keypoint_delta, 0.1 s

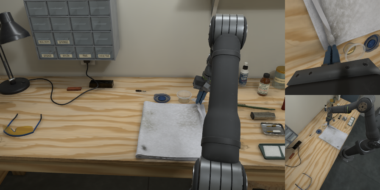R 249 731 1085, -26 97 1, -96 -26 7, 3. Camera 760, -2 54 84, 100 3 0

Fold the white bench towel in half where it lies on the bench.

R500500500521505499480494502
